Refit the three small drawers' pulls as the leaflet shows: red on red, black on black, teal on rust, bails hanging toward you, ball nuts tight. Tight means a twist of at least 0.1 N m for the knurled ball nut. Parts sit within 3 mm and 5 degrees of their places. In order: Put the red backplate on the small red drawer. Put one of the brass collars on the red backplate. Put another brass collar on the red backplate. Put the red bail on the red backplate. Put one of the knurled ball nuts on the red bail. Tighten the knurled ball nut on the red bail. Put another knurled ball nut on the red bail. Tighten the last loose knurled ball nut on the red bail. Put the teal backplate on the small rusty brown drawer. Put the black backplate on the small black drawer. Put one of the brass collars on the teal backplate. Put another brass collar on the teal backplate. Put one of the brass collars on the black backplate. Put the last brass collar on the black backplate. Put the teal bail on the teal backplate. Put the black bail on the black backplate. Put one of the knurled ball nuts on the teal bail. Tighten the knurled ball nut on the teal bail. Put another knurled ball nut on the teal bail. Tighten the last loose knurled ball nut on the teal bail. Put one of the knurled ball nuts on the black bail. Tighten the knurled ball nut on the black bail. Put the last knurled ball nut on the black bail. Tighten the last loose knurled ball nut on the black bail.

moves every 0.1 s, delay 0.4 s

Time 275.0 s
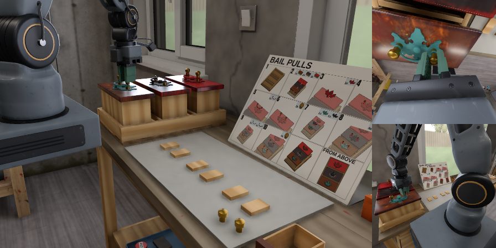C518 R449549510500600500575500433017e419439458

R500500500500563500500
R500500500500562500500
R500500500500562500500
R500500499500562500500
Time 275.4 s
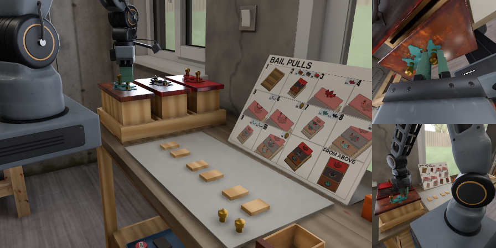C518 R449549510500600500497500400017e419439458

R500500499500563500500
R500500499500563500500
R500500500500562500500
R500500500500562500500
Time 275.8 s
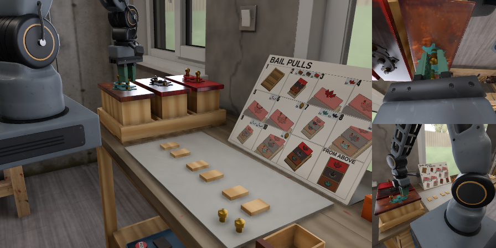C518 R449549510500600500420500440017e419439459

R500500500500563500500
R500500500500563500500
R500500500500562500500
R499500500500562500500
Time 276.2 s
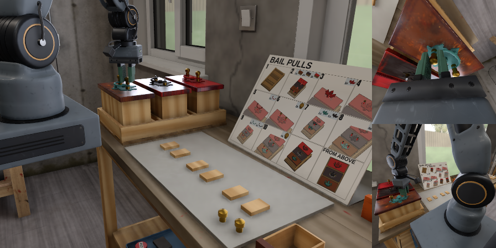C518 R449549510500600500403500525017e419439459

R499500500500563500500
R499500500500563500500
R499500500500562500500
R499501500500562500500
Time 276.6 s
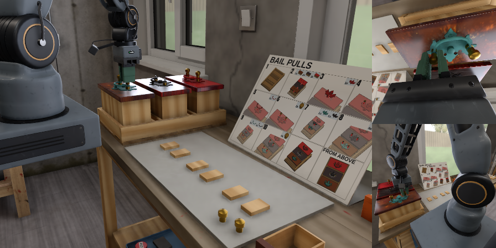C518 R449549510500600500450500586017e420439459

R500501499500562500515
R499500500500563500512
R499500500500554500500
R500500500500512500500
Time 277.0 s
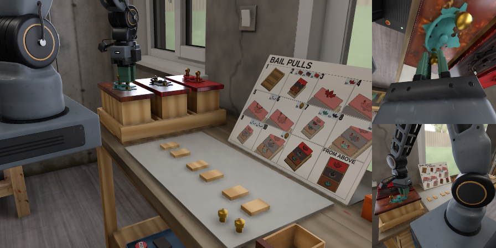C518 R449549510500600500546500589017e420439459

R501500500500467500500
R500500500500442500500
R500500500500437500500
R500500500500438500500
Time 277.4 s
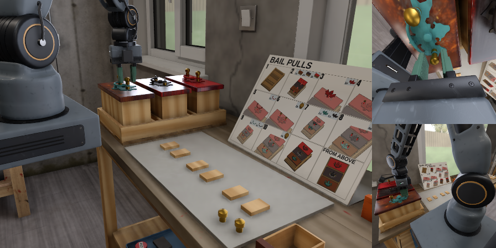C518 R449549510500600500596500529029e419439459

R500500500500438500500
R500500500500438500500
R500500499500438500500
R500500499500438501500
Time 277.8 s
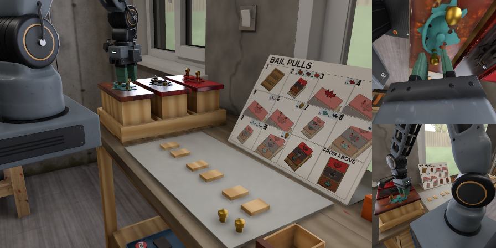C518 R449549510500600500546500589029e419439459

R500500500500437501500
R501500500500438500500
R501500500500438500500
R500500500500438500500
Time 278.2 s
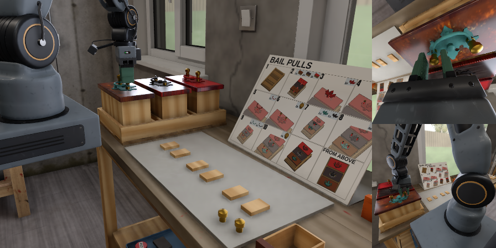C518 R449549510500600500459500591029e419439459

R500500501500438500500
R500500501500438500500
R500500500500438500500
R500500500501438500500
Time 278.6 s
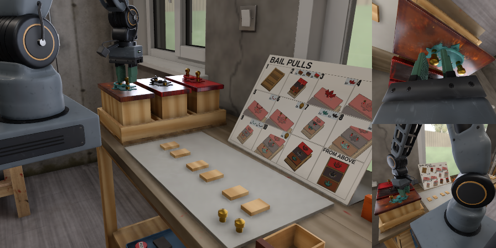C518 R449549510500600500403500525029e420439459

R500500500501438500500
R500500500500439500500
R500500499500437500500
R500500499500438500500
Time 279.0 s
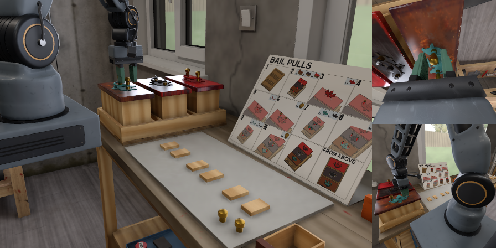C518 R449550510500600500420500439029e420439459

R500500499500438500471
R500500500500438500500
R500500501500442500500
R500500500500462500500
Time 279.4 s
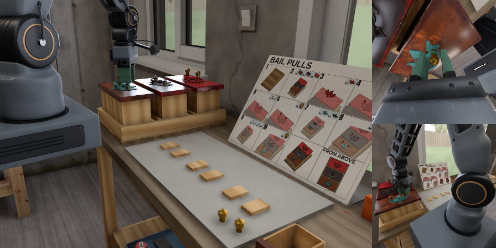C518 R449550510500600500486500401029e420439459

hold
hold
hold
hold
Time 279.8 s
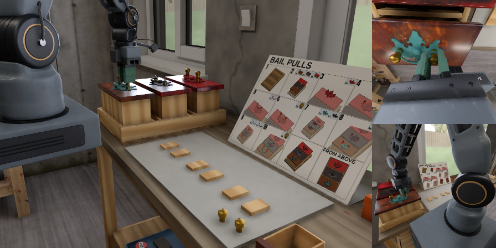C518 R449550510500600500573500431018e420439459

hold
R500500500501525500500
R500500500501550500500
R500499500500561500500
R500499500500562500500
R500499500500562500500
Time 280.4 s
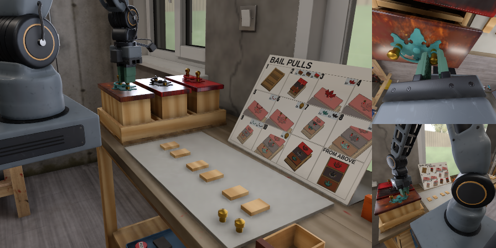C518 R449550510500600500576500435017e420439459

R501499500500562500500
R501499500500563500500
R501499500500563500500
R500499500500563500500
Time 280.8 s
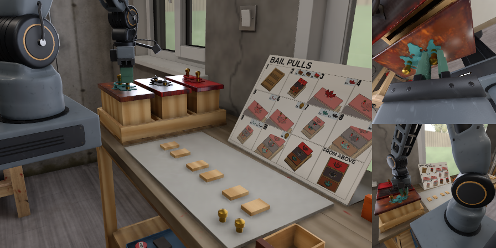C518 R449550510500600500518500402017e420439459

R500499500500562500500
R500499500500562500500
R500499500500561500500
R500499500500563500500
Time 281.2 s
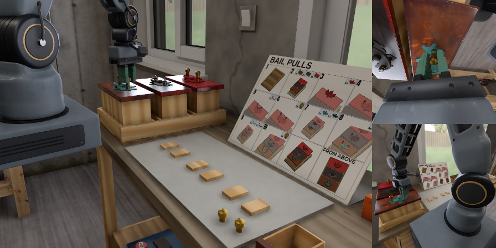C518 R449550510500600500434500425017e420439459

R500499500500563500500
R500499500500562500500
R500499500500562500500
R499499500500563500500
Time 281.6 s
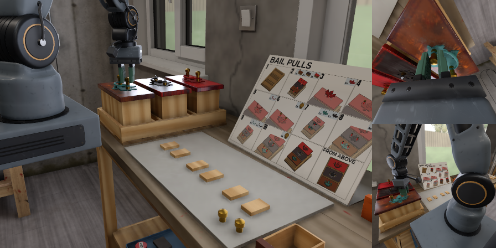C518 R449550510500600500401500515017e420439459

R499499500501563500500
R499499500500562500500
R500499500500563500500
R500499500500562500500
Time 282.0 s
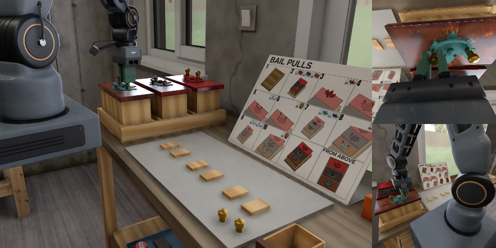C518 R449550510500600500450500587017e420439459

R499499500500562500514
R499499500500562500512
R499499500500554500500
R500500500500512500500
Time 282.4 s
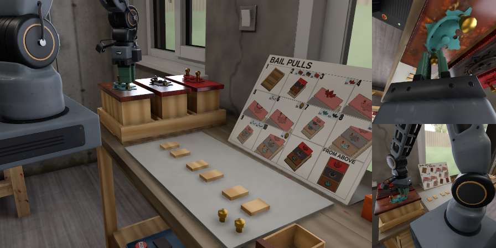C518 R449550510500600500527500596017e420439459

R500500500500467500500
R500500500500443500500
R500500499500438500500
R500500499500438500500
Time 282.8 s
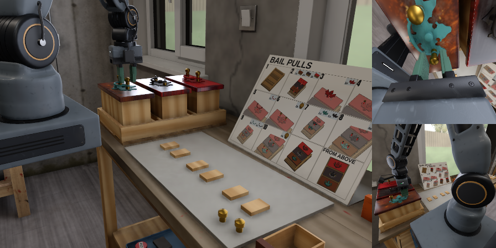C518 R449549510500600500594500533029e420439459

R500500500500438500500
R500500500500438500500
R500501500500437500500
R500501500500437500500
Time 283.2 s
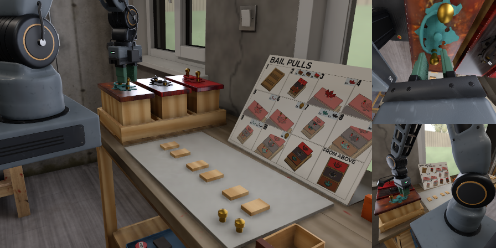C518 R449550510500600500556500583029e420439459

R500500500500438500500
R500500500500437500500
R501500500500438500500
R501500500500438500500
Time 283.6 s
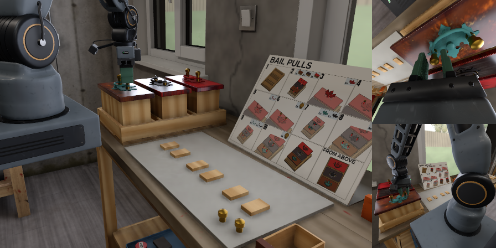C518 R449550510500600500471500596029e420439459

R500500500500438500500
R500500500500438500500
R500500500500438500500
R500500500500438500500
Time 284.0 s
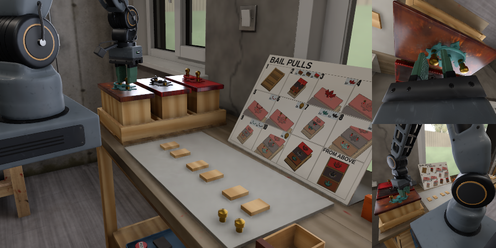C518 R449550510500600500411500546029e420439459

R500499500500437500500
R500499500500438499500
R500499500500438499500
R500500500500438500500
